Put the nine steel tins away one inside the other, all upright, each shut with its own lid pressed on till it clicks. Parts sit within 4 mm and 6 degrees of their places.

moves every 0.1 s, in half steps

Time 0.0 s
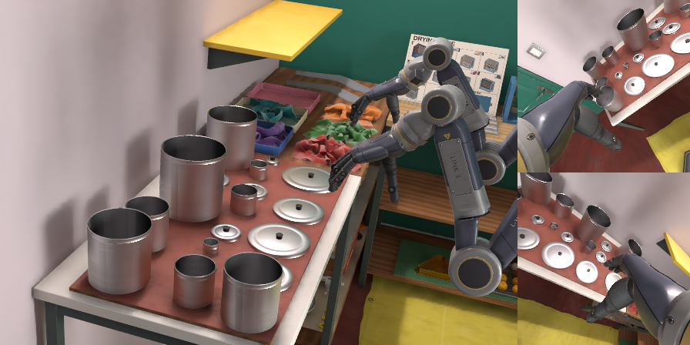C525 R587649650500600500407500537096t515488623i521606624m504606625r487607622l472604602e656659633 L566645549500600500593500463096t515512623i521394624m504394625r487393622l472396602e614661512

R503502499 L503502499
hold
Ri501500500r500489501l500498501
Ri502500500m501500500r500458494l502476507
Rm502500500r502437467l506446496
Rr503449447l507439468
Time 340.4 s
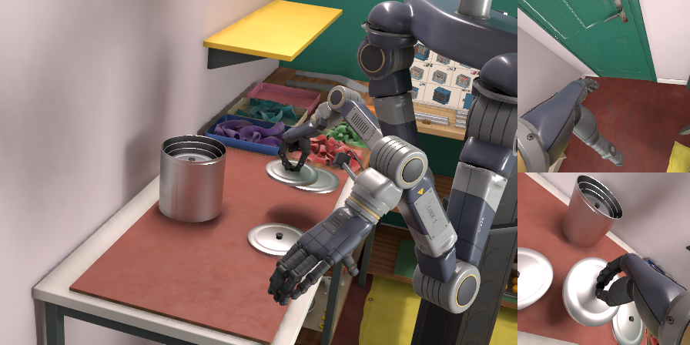C525 R539689673501600500406501535011t515533625i524560625m507559625r490542556l478542551e603665604 L536654476500600500586500550096t515529613i521377613m504377614r487376611l471381591e600666504

R455448495499488497500
R451452493499488497500
R449458494500490500500
R447460494500490500500
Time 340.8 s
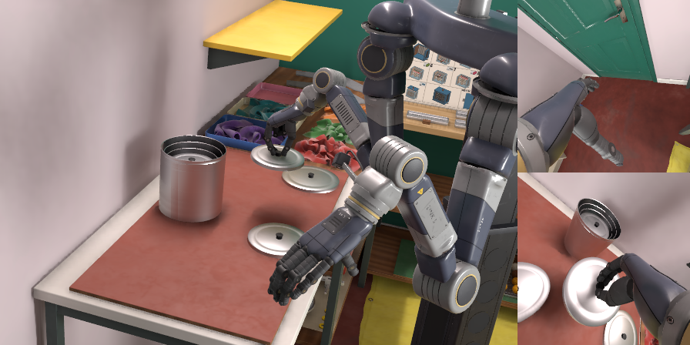C525 R528679672503600500404502528011t515533625i524560625m507559625r490542556l478542551e593670617 L536654476500600500586500550096t515529613i521377613m504377614r487376611l471381591e600666504

R441464492498488499500
R439470493498486499500
R436480494500486500500
R434488493500488500500
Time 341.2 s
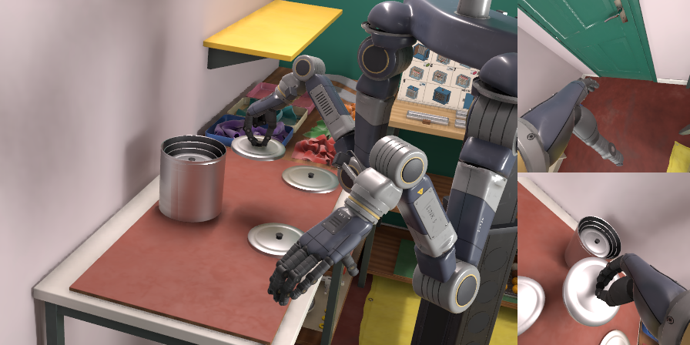C525 R514673671504600500402504518011t515533625i524560625m507559625r490542556l478542551e580672628 L536654476500600500586500550096t515529613i521377613m504377614r487376611l471381591e600666504

R434494493500488500500
R435496492500488500500
R435496492500488500500
R434498493500488500500e454490532
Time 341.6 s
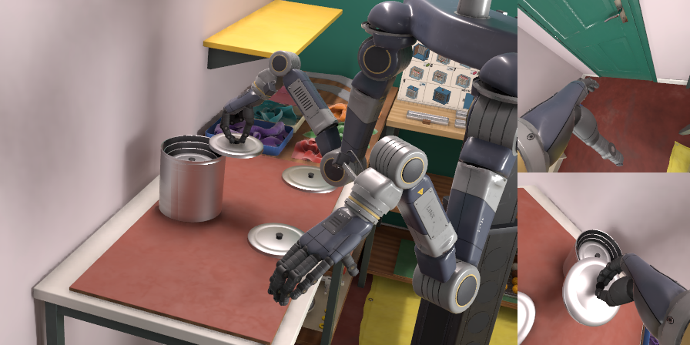C525 R498672669505600500400505509011t515533625i524560625m507559625r490542556l478542551e569671634 L536654476500600500586500550096t515529613i521377613m504377614r487376611l471381591e600666504

R434498493500488500500
R434498493502490501500
R432500493502492501500
R434502493500494500500
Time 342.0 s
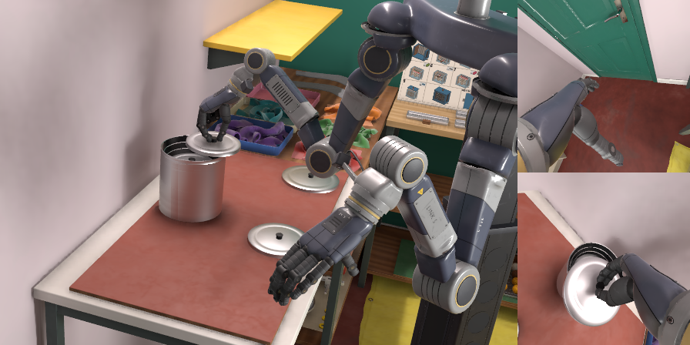C525 R483672668506600501400506501011t515533625i524560625m507559625r490542556l478542551e559668640 L536654476500600500586500550096t515529613i521377613m504377614r487376611l471381591e600666504

R441502492499496502500
R451506495
R465510496499498502500
R476514496
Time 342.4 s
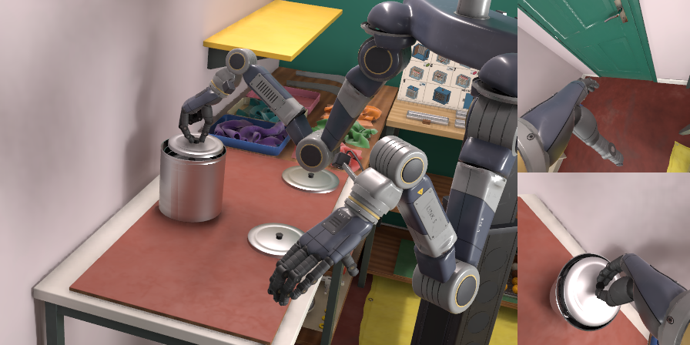C525 R473674667506600500400506499011t515533625i524560625m507559625r490542556l478542551e553665642 L536654476500600500586500550096t515529613i521377613m504377614r487376611l471381591e600666504

R489514496
R499512497502500501500
R503508499
hold
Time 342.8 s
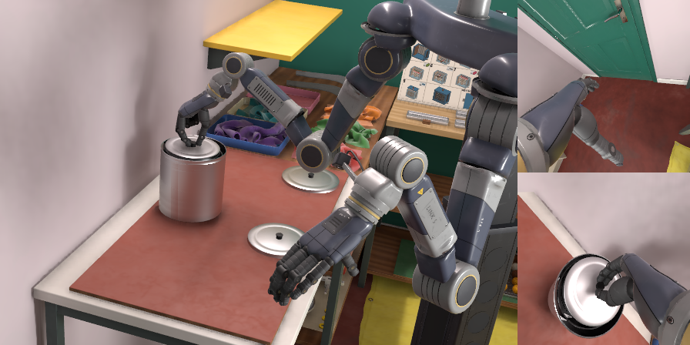C525 R471676667505600501400505499011t515533625i524560625m507559625r490542556l478542551e553665641 L536654476500600500586500550096t515529613i521377613m504377614r487376611l471381591e600666504

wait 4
R503498497
hold
hold
hold
R504500499499500497500
hold
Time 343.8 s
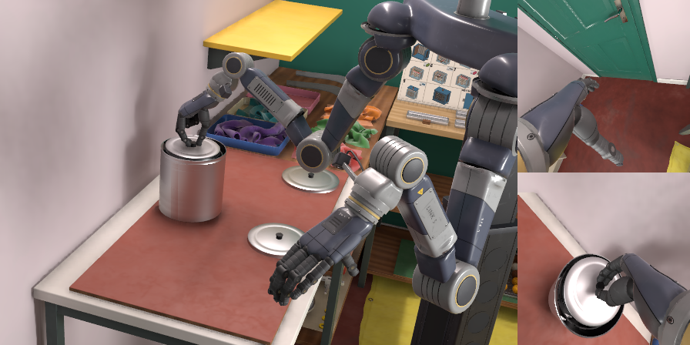C525 R472676667506600500400506499011t515533625i524560625m507559625r490542556l478542551e553665641 L536654476500600500586500550096t515529613i521377613m504377614r487376611l471381591e600666504

R502504501499500497500
R500506500497500497500
R503508499499500497500
R503508499
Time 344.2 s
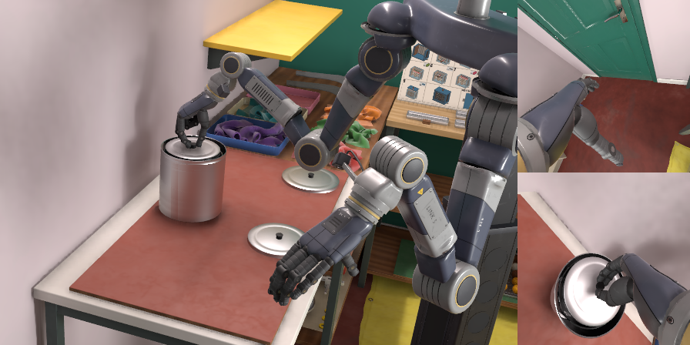C525 R472677667508600499400508499011t515533625i524560625m507559625r490542556l478542551e552665642 L536654476500600500586500550096t515529613i521377613m504377614r487376611l471381591e600666504

R503508499
R503508499500500500500
R503510499
R503512499
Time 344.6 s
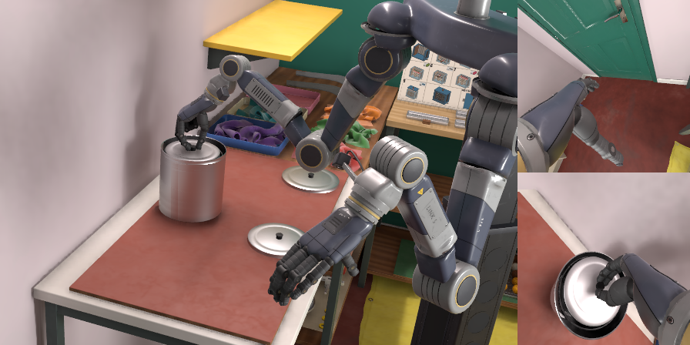C525 R471679667509600499400509499011t515533625i524560625m507559625r490542556l478542551e553665641 L536654476500600500586500550096t515529613i521377613m504377614r487376611l471381591e600666504

R503510499
R503508499
R503506499
R503506499
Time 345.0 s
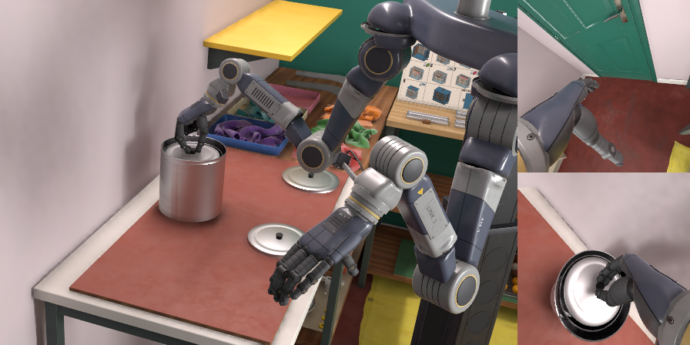C525 R471681667509600499400509499011t515533625i524560625m507559625r490542556l478542551e554665641 L536654476500600500586500550096t515529613i521377613m504377614r487376611l471381591e600666504

R503504499
R503504497
R503504497
R503504499
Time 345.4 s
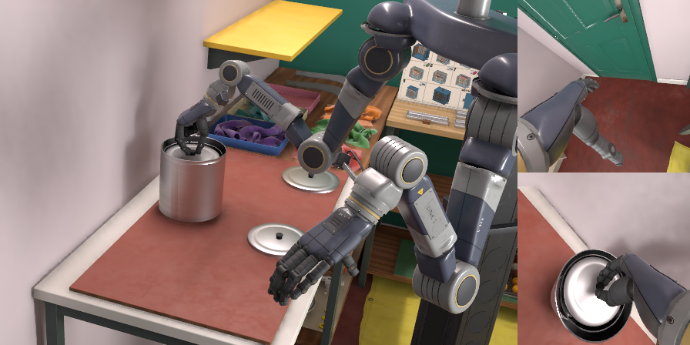C525 R471682667509600499400509499011t515533625i524560625m507559625r490542556l478542551e554666641 L536654476500600500586500550096t515529613i521377613m504377614r487376611l471381591e600666504

R503506499t502512496m499495498r500501499
R503506499
hold
hold
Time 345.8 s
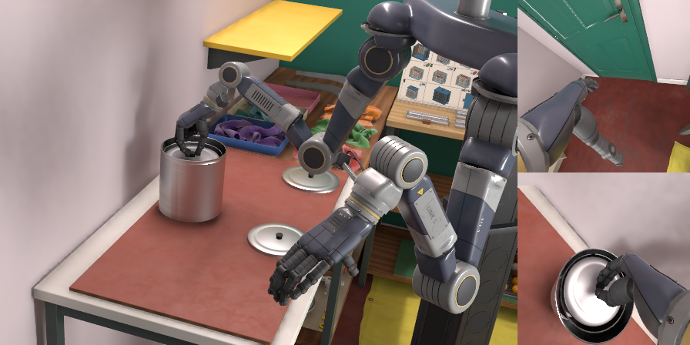C525 R471683667509600499400509499010t516534624i524560625m506559625r490543556l478542551e554666641 L536654476500600500586500550096t515529613i521377613m504377614r487376611l471381591e600666504

R503502499
R503504499
R503504499
R503504499
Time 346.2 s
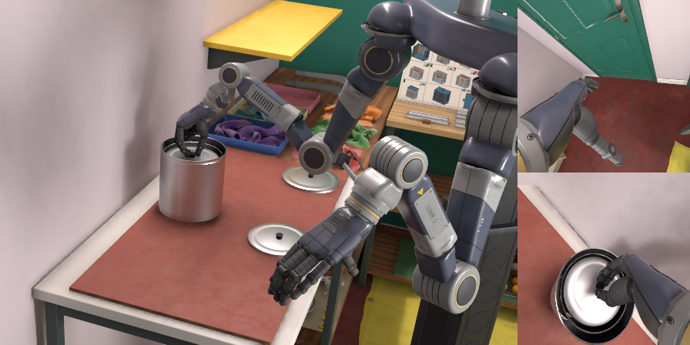C525 R471684667508600499400508499010t516533624i524560625m506559625r490543556l478542551e555666640 L536654476500600500586500550096t515529613i521377613m504377614r487376611l471381591e600666504

R503506499
R503508499
hold
R504510499t500512497m500496499
R504512499
R504514499
R504516499
R505518498
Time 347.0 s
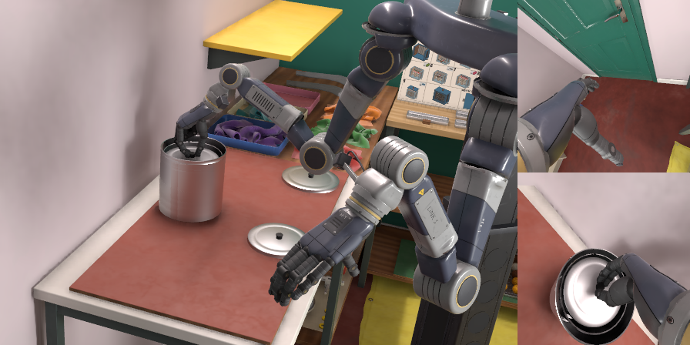C525 R471684667507600499400507499011t515532625i524559625m506558625r490543556l478542551e555666640 L536654476500600500586500551096t515529613i521377613m504377614r487376611l471381591e600666504

R505520498
R507522498
Rm501498500
hold
R506520500
hold
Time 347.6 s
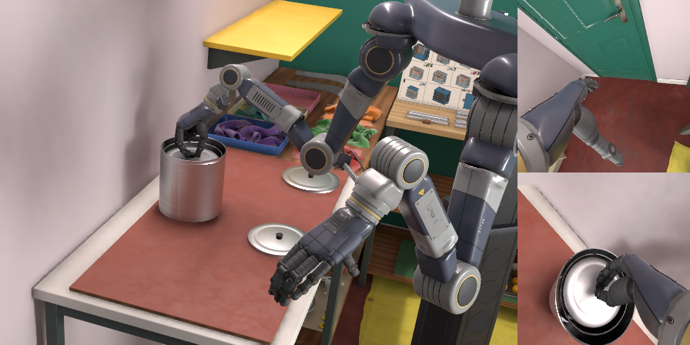C525 R471684667507600500400507499010t515532625i524558625m506557625r490543556l478542551e555666640 L536654476500600500586500550096t515529613i521377613m504377614r487376611l471381591e600666504

hold
R507514498
R507510498
R505506498
R505504498
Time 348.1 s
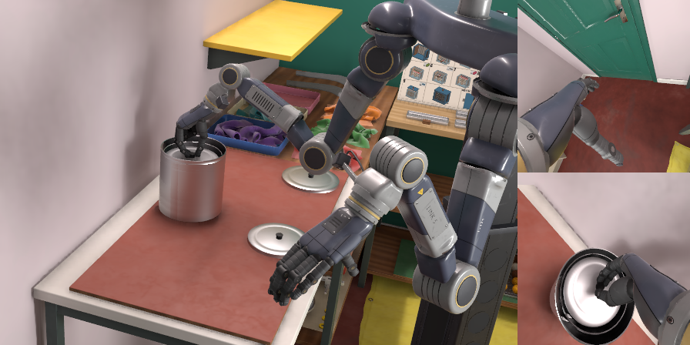C525 R471684667508600499400508499010t515533625i524559625m506558625r490543556l478542551e555666640 L536654476500600500586500550096t515529613i521377613m504377614r487376611l471381591e600666504

R505500498
R505500498
R505498498
R505496498
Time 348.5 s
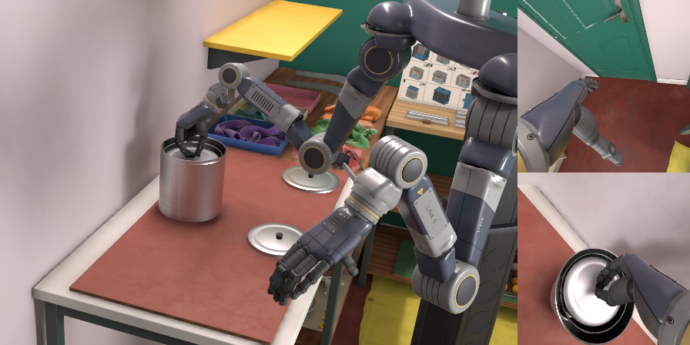C525 R471684667508600499400508499010t515534625i524560626m507559626r490543556l478542551e555666640 L536654476500600500586500550096t515529613i521377613m504377614r487376611l471381591e600666504

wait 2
Rt500508497i499495498
Rt500503499i500498499m500498499
Rt500499500i500501500m500501500
Rt500498500i500502500m500502500
Rt500497500i500503500m500503500
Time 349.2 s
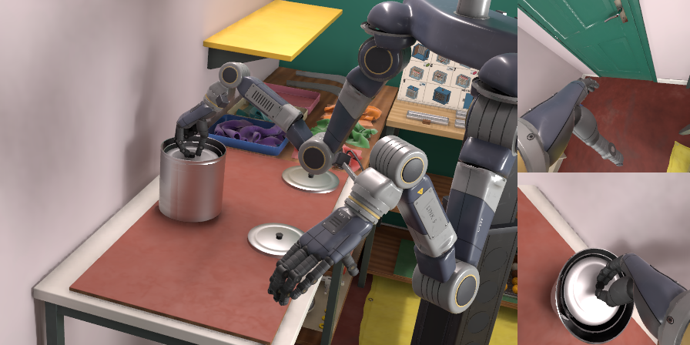C525 R471684667509600499400509499014t515532625i524562626m507562627r490543556l478542551e555666640 L536653476500600500586500550096t515529613i521377613m504377614r487376611l471381591e600666504

Rt500495500i500504500m500504499
Rt500493500i500506500m500508499r500498504l500498504
Rt500495500i500504500m500505499r500499504l500499503
Rt500498500m500502499r500498507l501498506
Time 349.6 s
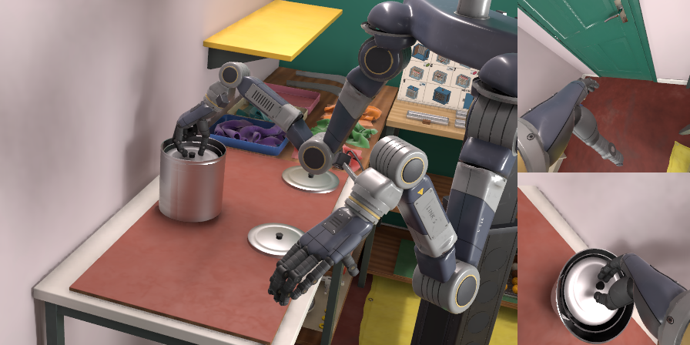C525 R471684667509600499400509499027t515526625i524568626m507569626r490541559l478540554e555666640 L536654476500600500586500550096t515529613i521377613m504377614r487376611l471381591e600666504

R503500499l501500503
Rr500500504l500500503
R503494499501500503500r500500502l500500502
R503488497500500506500r500500502
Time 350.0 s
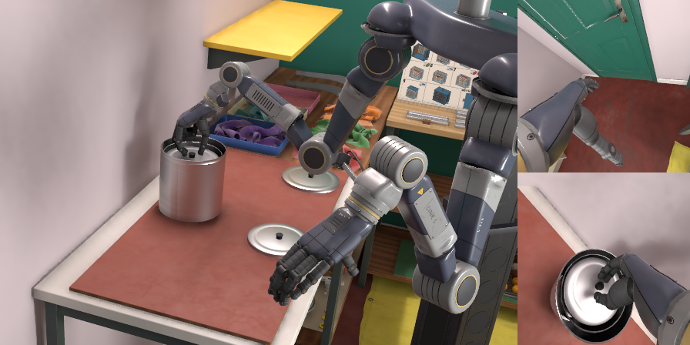C525 R471683667508600499400508499026t515526625i524568626m507568625r490541564l478540558e555666640 L536654476500600500586500550096t515529613i521377613m504377614r487376611l471381591e600666504

R505482498501500509500
R504478499502500507500r500500501l500500501
R504484499501500504500r500500501
hold
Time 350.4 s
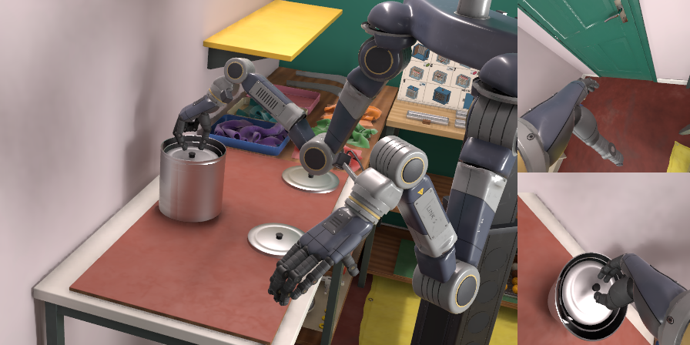C525 R471679667503600500400503499026t515526625i524568626m507568625r490540566l478540559e555666640 L536654476500600500586500550096t515529613i521377613m504377614r487376611l471381591e600666504

Rl501499501
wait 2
Re492498493
Re487496483
Re484496479
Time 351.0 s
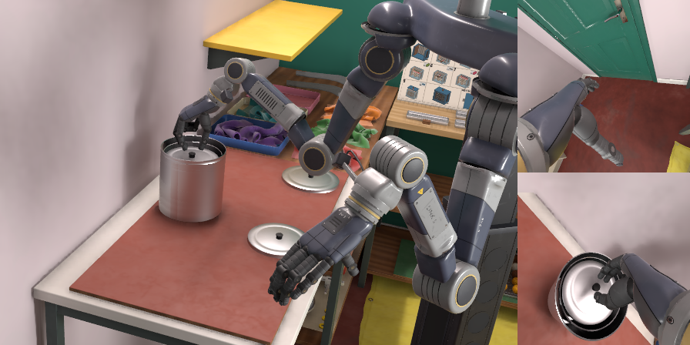C525 R471679667503600500400503499026t515526625i524568626m507568625r490540566l479539560e554666638 L536654476500600500586500550096t515529613i521377613m504377614r487376611l471381591e600666504

Re484496479
Re484496479
R508490494501500503500
R517480489
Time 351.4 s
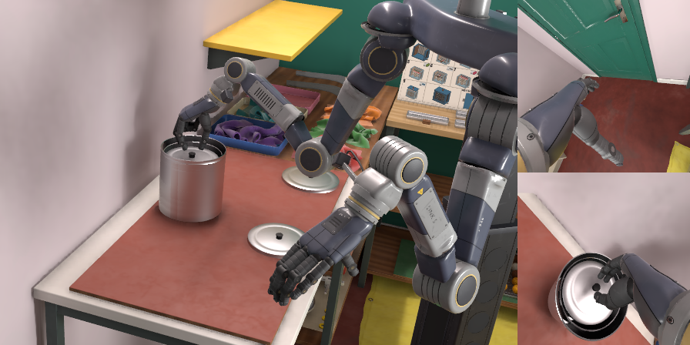C525 R472678667502600500400502499026t515526625i524568626m507568625r490540566l479539560e553666634 L536654476500600500586500550096t515529613i521377613m504377614r487376611l471381591e600666504

R534478482501500504500
R548480473
R565488462
R578496456500502500500
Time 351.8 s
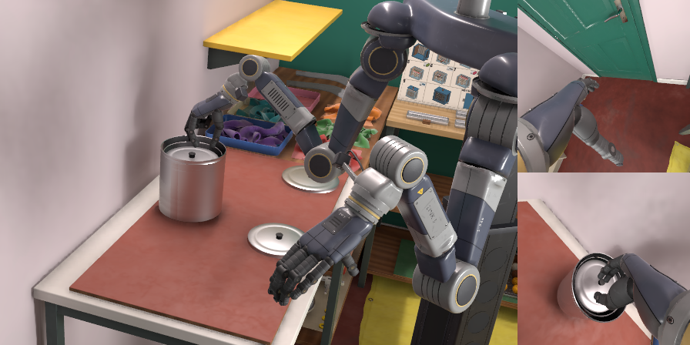C525 R481674661500600501400500499026t515526625i524568626m507568625r490540566l479539560e560669631 L536654476500600500586500550096t515529613i521377613m504377614r487376611l471381591e600666504

R583500453
R581502451
R581512453
R578526454
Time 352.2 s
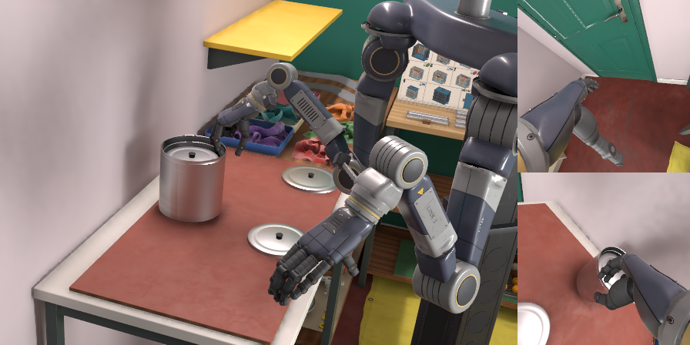C525 R498675651500600501400500500026t515526625i524568626m507568625r490540566l479539560e579672627 L536654476500600500586500551096t515529613i521377613m504377614r487376611l471381591e600666504

R570546459500502500500
R560562464
R557570465498502499500
R556570467
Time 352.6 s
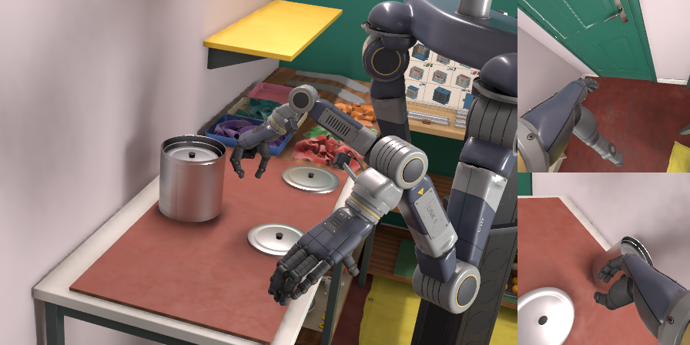C525 R512687643500600500400500502026t515526625i524568626m507568625r490540566l479539560e605668623 L536654476500600500586500550096t515529613i521377613m504377614r487376611l471381591e600666504

R561566467
R564562464500502500500e599446504
R563562461e591442518
R560564464e573446522
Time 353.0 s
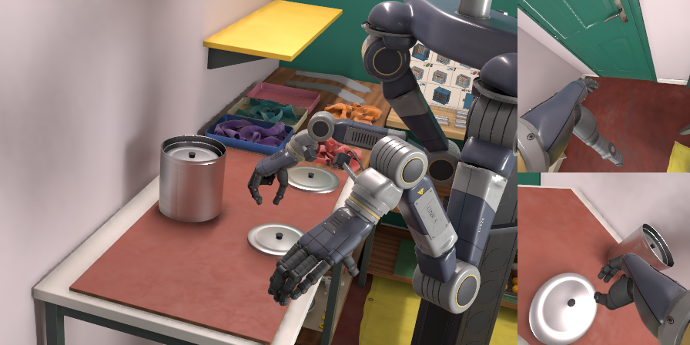C525 R523699636500600500400500503026t515526625i524568626m507568625r490540566l479539560e628656624 L536654476500600500586500550096t515529613i521377613m504377614r487376611l471381591e600666504

R547564475e549460518
R534560482
R522550487e511488506
R514536490
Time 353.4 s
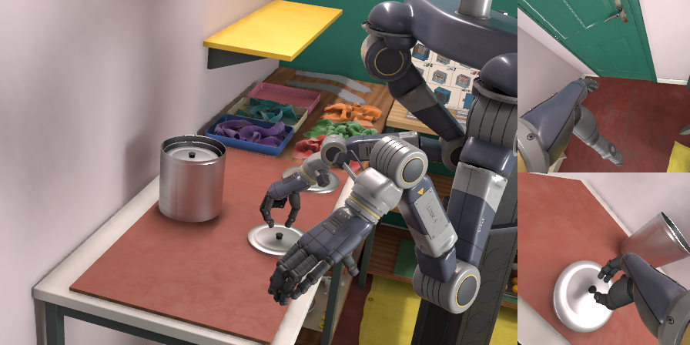C525 R532712631500600500400500503026t515526625i524568626m507568625r490540566l479539560e636649626 L536654476500600500586500550096t515529613i521377613m504377614r487376611l471381591e600666504

R508520494
hold
hold
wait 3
R500502500
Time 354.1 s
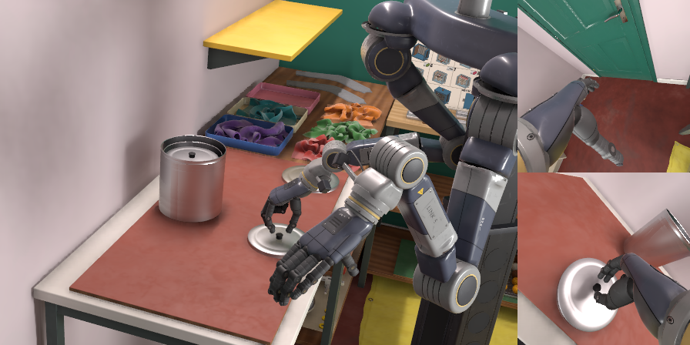C525 R533716630500600500400500503026t515526625i524568626m507568625r490540566l479539560e636649626 L536654476500600500586500550096t515529613i521377613m504377614r487376611l471381591e600666504

hold
hold
hold
R504506499
R504510501
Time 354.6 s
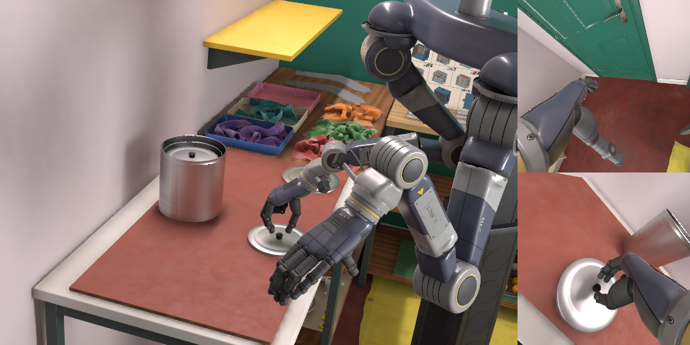C525 R533716630500600500400500503026t515526625i524568626m507568625r490540566l479539560e636649626 L536654476500600500586500550096t515529613i521377613m504377614r487376611l471381591e600666504

R504510501
R502510501502500501500
R503510499
R503510499
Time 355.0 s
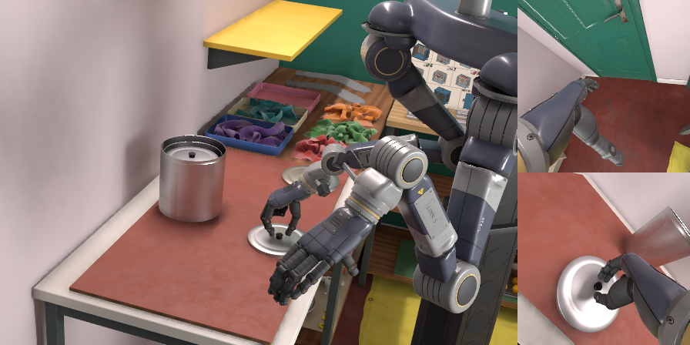C525 R533718631500600501400500503026t515526625i524568626m507568625r490540566l479539560e635649626 L536654476500600500586500550096t515529613i521377613m504377614r487376611l471381591e600666504

R503510499
R503508499
R503506499
hold
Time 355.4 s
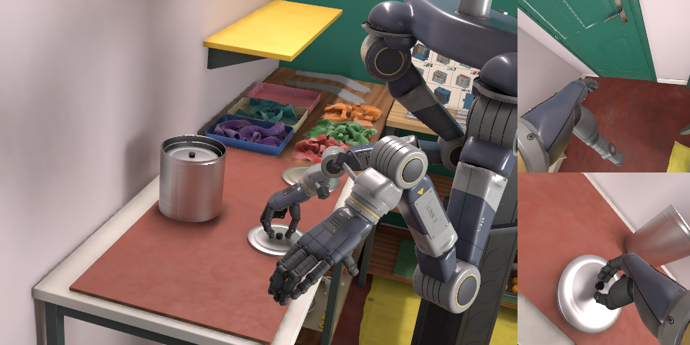C525 R533720631500600501400500503026t515526625i524568626m507568625r490540566l479539560e635650626 L536654476500600500586500550096t515529613i521377613m504377614r487376611l471381591e600666504

hold
R503502499t500505500i500495500m500496500
Rt500506500i500494500m500495500
Rt500506500i500494500m500495500
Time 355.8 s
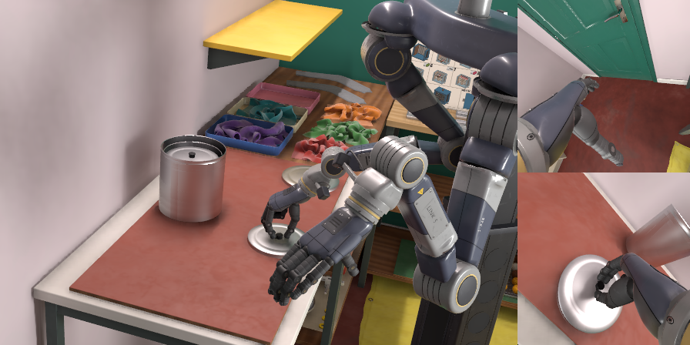C525 R533720631500600501400500503018t515530625i524563626m507564625r490540566l479539560e635650626 L536654476500600500586500550096t515529613i521377613m504377614r487376611l471381591e600666504

Rt500506500i499494500m500495500
Rt500506500i499494500m500495500
Rt500501499i500498499m500495500
Rt500504499i500497499m500499500
Rt500509497i499495498m499498498r500500499l500500499
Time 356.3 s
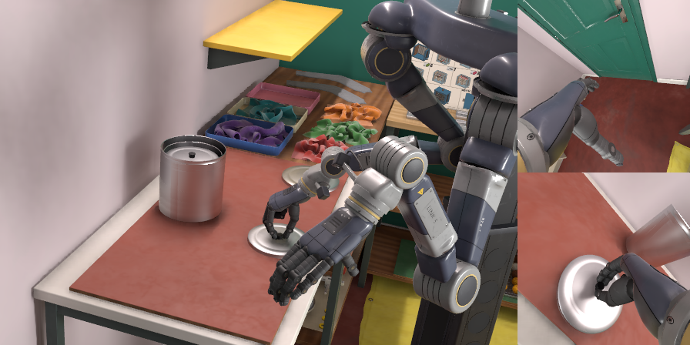C525 R533720631500600501400500503013t515532625i524560626m507560626r490540566l479539560e635650626 L536654476500600500586500550096t515529613i521377613m504377614r487376611l471381591e600666504

Rt501514496i499493498m499497498r500500497l500500497
Rt501514496m500496498l501500497
Ri499493498r500500497
Rt502512497i498492498r500500497l501501497
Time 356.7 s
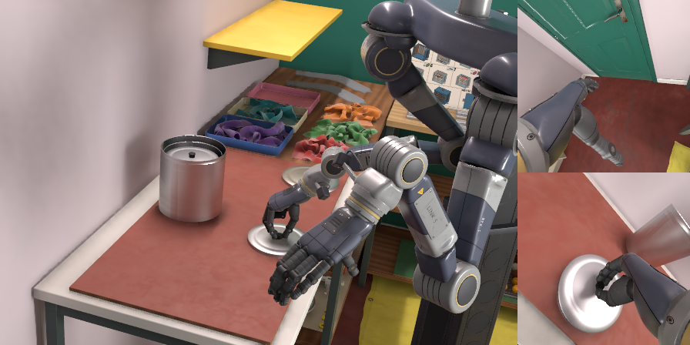C525 R533720631500600501400500503011t514534625i525560626m507560625r490540563l480539557e635650626 L536654476500600500586500550096t515529613i521377613m504377614r487376611l471381591e600666504

hold
R501500498r500500497l500500498
Rr500501497l500500498
R503498499
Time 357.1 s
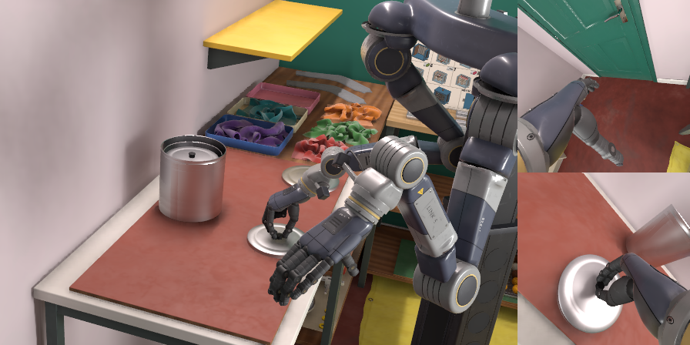C525 R533720631500600501400500503011t515534625i524560626m507560625r490541559l479539554e635650626 L536654476500600500586500550096t515529613i521377613m504377614r487376611l471381591e600666504

R503496499r500501497l500501498
R503494499
R503492499
R503492499r500501499l500501499
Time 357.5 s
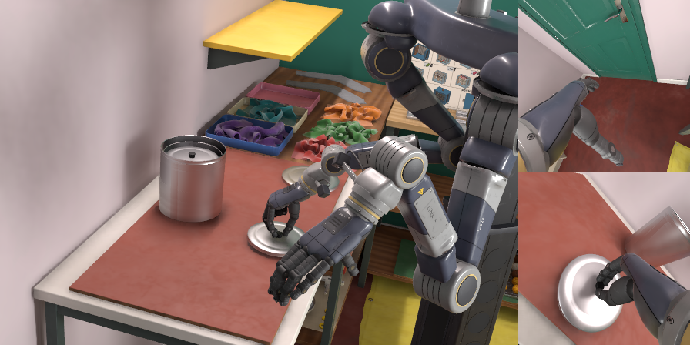C525 R533718631500600501400500503011t515534625i524560626m507560625r490541557l479540552e635649626 L536654476500600500586500550096t515529613i521377613m504377614r487376611l471381591e600666504

R503494499
R503494499
R502492501t503512496r500501499l500501499
R502494501
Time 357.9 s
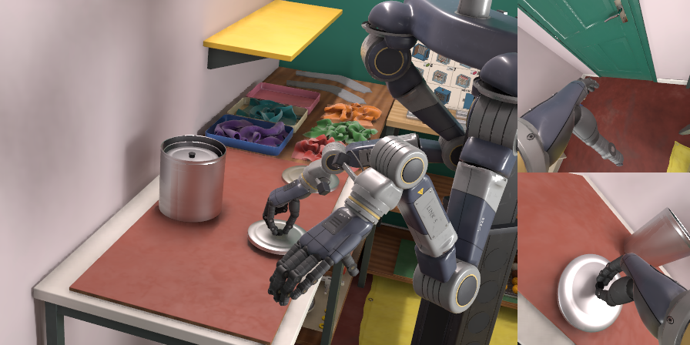C525 R533717631500600501400500503011t515534625i524560626m507560625r490542556l478542551e636649626 L536654476500600500586500550096t515529613i521377613m504377614r487376611l471381591e600666504

R503496499
hold
hold
hold
R503496499
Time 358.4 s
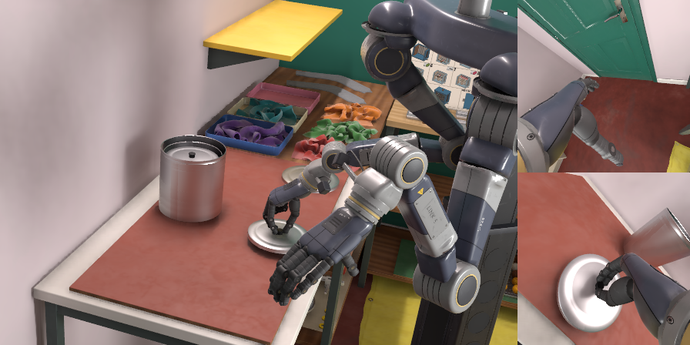C525 R533716631500600501400500503011t515534625i524560626m507560625r490543556l478542551e636649626 L536654476500600500586500550096t515529613i521377613m504377614r487376611l471381591e600666504

R503488499
R500478500
R499470502
R497460501
